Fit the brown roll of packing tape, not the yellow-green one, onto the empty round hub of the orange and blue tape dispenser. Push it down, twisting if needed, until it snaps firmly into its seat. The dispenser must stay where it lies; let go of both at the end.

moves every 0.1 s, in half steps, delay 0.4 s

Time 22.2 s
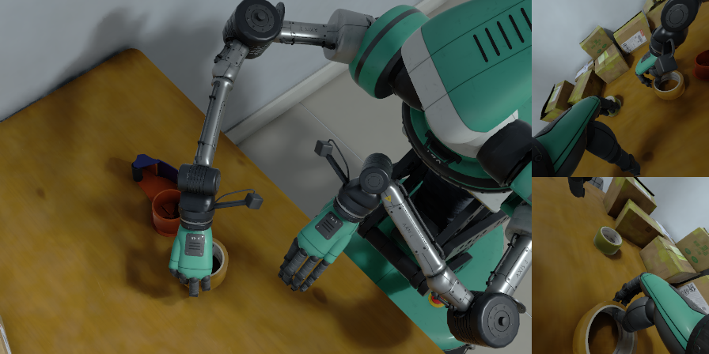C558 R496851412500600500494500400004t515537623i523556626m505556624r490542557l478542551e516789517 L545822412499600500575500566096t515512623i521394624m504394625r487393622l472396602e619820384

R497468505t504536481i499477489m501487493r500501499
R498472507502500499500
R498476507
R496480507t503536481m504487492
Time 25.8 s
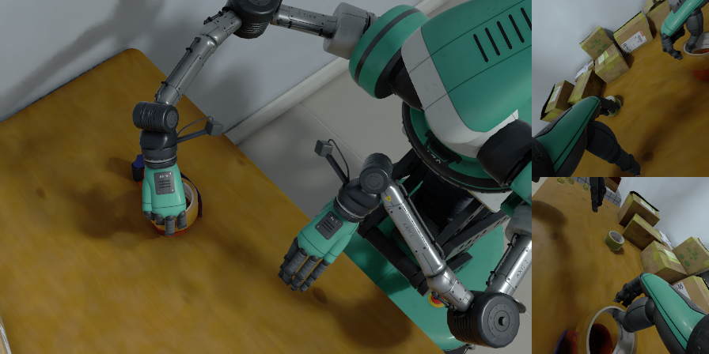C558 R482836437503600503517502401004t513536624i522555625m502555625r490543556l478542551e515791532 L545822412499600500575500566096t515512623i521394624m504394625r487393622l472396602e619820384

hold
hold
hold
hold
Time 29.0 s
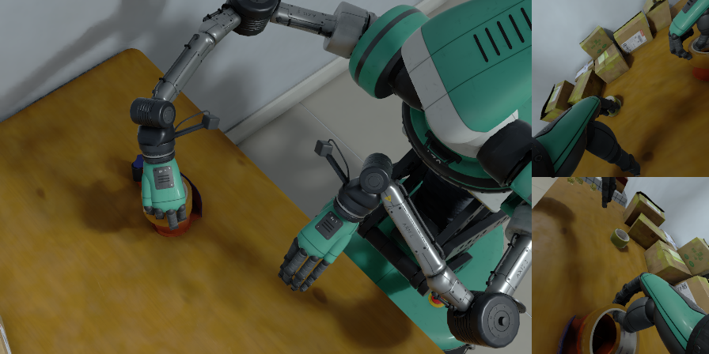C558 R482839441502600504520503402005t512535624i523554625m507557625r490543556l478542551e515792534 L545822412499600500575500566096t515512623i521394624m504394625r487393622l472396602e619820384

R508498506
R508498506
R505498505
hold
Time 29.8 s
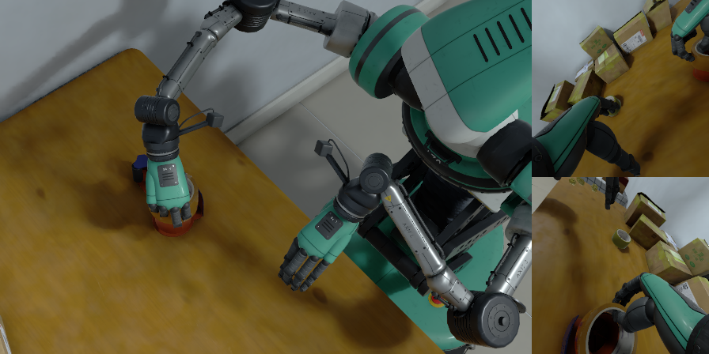C558 R484839442502600504520503402006t514535624i524554625m506556625r490543556l478542551e516792536 L545822412499600500575500566096t515512623i521394624m504394625r487393622l472396602e619820384

R499500496
R499500496
R499502496502500501500
R501502496
R501504498504500501500
R499504498506500500500
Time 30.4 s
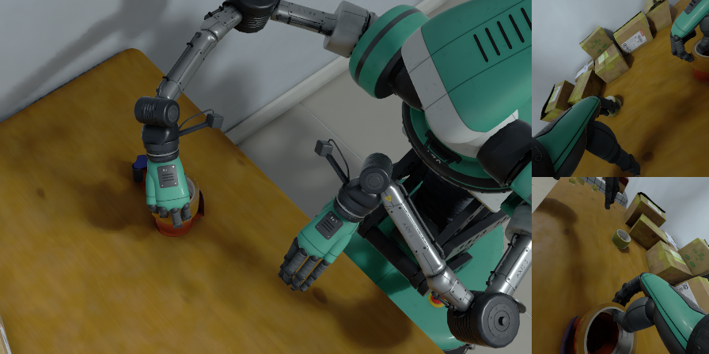C558 R484839442502600504520503402006t515535624i524555625m507556625r490543556l478542551e515792536 L545822412499600500575500566096t515512623i521394624m504394625r487393622l472396602e619820384

R499504498
R502506499504500501500
R500506500
R500504500
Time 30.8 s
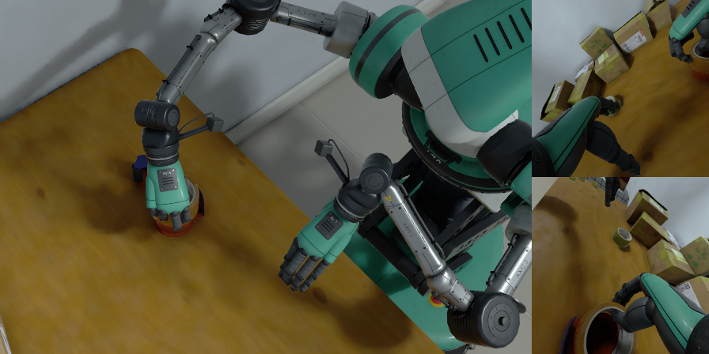C558 R484840441502600507520506402006t515535624i524555625m507556625r490543556l478542551e515791534 L545822412499600500575500566096t515512623i521394624m504394625r487393622l472396602e619820384

hold
hold
R500498500
hold
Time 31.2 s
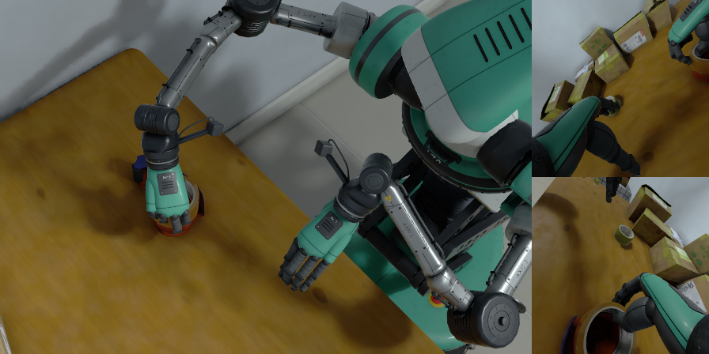C558 R484841441501600509520508402006t515535624i524555625m507556625r490543556l478542551e515791533 L545822412499600500575500566096t515512623i521394624m504394625r487393622l472396602e619820384

Rt506518494i497490496
R500500500502500499500
R500502500501500498500
R500504500
R498504501499500498500
R498506501499500496500
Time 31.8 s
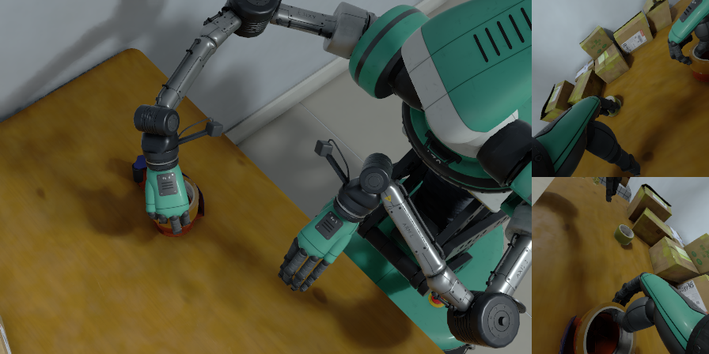C558 R484842441501600509520508402006t515535624i524555625m507556624r490543556l478542551e515791533 L545822412499600500575500566096t515512623i521394624m504394625r487393622l472396602e619820384

R498506501
R500506500
R500506500
R500504500
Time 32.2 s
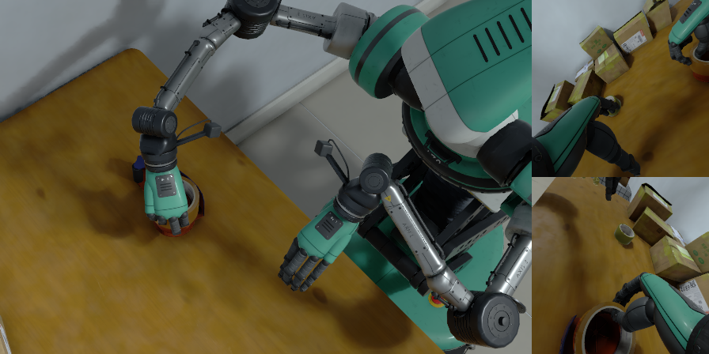C558 R483843441503600509520508402006t516535624i523555625m507556624r490543556l478542551e515792532 L545822412499600500575500566096t515512623i521394624m504394625r487393622l472396602e619820384

R500502500
R500500500i498490496m499497499
hold
hold
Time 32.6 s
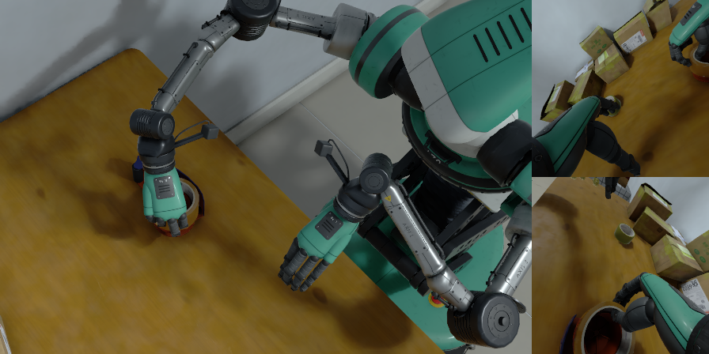C558 R483845441504600509520508402006t516534624i523555625m507555624r490543556l478542551e515793531 L545822412499600500575500566096t515512623i521394624m504394625r487393622l472396602e619820384

Rt504514495i499493497m500497499
Rt501505499i500497499m500499500
Rt500499500i500501500m500501500
Rt500499500m500501500
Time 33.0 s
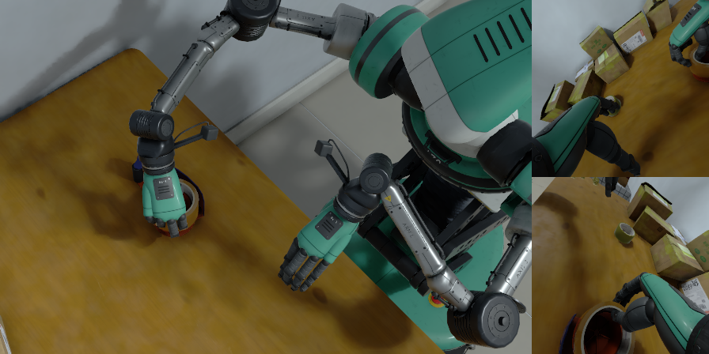C558 R483845441504600509520508402006t516535624i523556625m506556625r490543556l478542551e515793531 L545822412499600500575500566096t515512623i521394624m504394625r487393622l472396602e619820384

Rt500499500i499502500m500502500
Rt500498500i500502500m500503500
Rt500495500i500507500m500506500r500499501l500499501
Rt500491500i500511500m500511500r500499502
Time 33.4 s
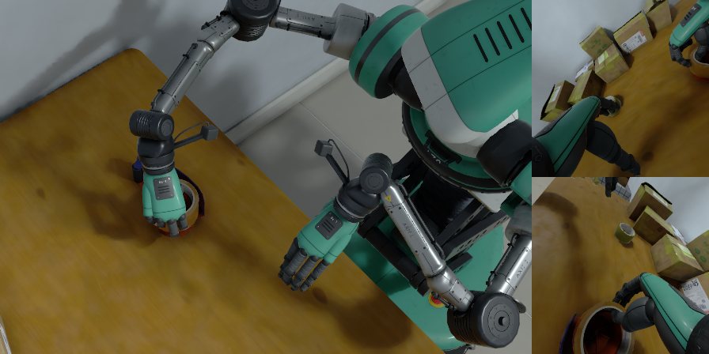C558 R483845441504600509520508402009t516533625i523557625m506557625r490543556l478542551e515793531 L545822412499600500575500566096t515512623i521394624m504394625r487393622l472396602e619820384

Rt500494500i501509500r500500505l501498505
Rr500499504l501499504
Rr500498507l501498504
Rr500499505l500499504
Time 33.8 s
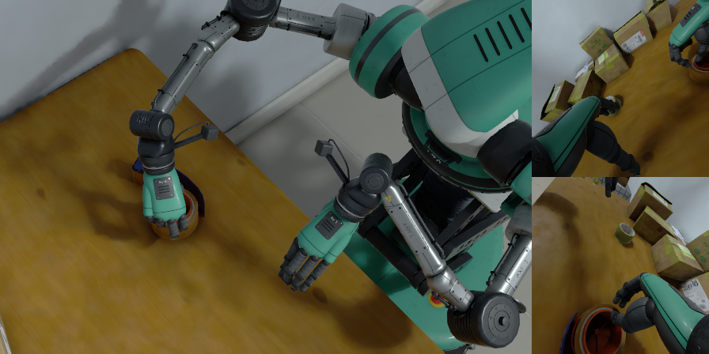C558 R483845441504600509520508402018t515529625i523562625m506562625r490542556l478541551e515793531 L545822412499600500575500566096t515512623i521394624m504394625r487393622l472396602e619820384

Rr500500504
Rr500500502
hold
hold
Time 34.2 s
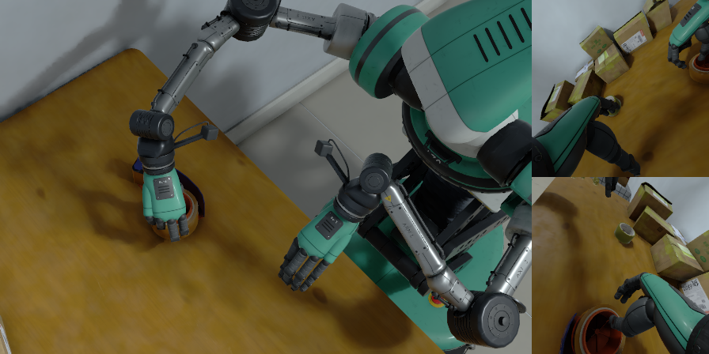C558 R483845441504600509520508402030t515524625i524569625m506569625r490540563l479539557e515793531 L545822412499600500575500566096t515512623i521394624m504394625r487393622l472396602e619820384

R501500502t500495500i500505500m500505501
R499498504t500489500i500511500m500511501l500500501
R498496509498500501500t500485500i500515500m500515500
R499496511t500483500i500517500m500517500
R497496513496500501500i500512500
R498496515496500501500
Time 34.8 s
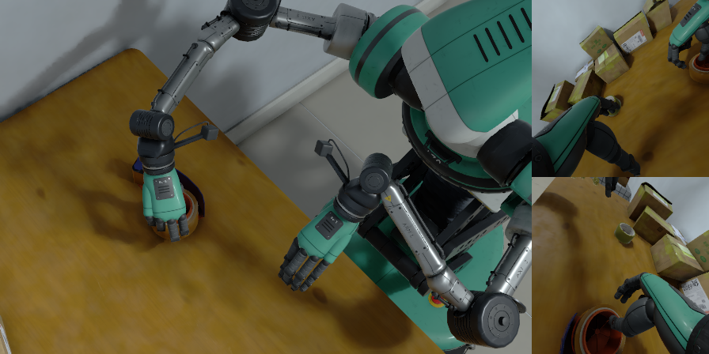C558 R483845441504600509520508402032t515523625i524570625m506570625r490540566l478539559e515793531 L545822412499600500575500566096t515512623i521394624m504394625r487393622l472396602e619820384

R499496517496500501500
R497496519497500503500
R499498517497500503500
R497500518494500502500
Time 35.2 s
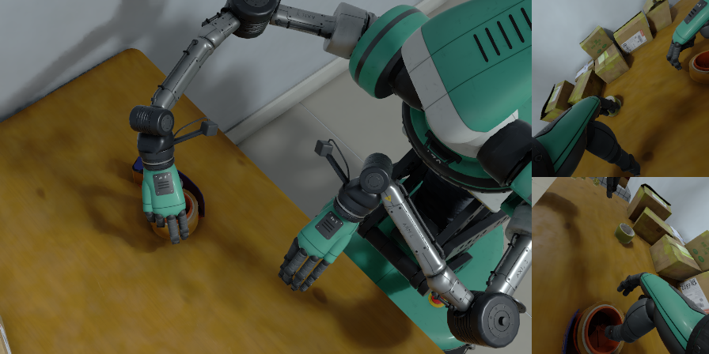C558 R482844443504600507520506402070t515504625i524590626m506590626r490540566l478539560e515793534 L545822412499600500575500566096t515512623i521394624m504394625r487393622l472396602e619820384

R497502518
R497504518496500501500
R498504515
R499502513499500502500
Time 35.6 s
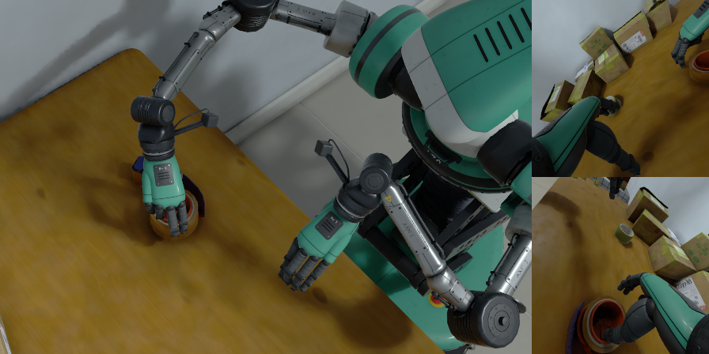C558 R482844447502600504520503402074t515502625i524591626m506591626r490540566l478539560e516794540 L545822412499600500575500566096t515512623i521394624m504394625r487393622l472396602e619820384

R500502508499500502500
R499502504
hold
hold
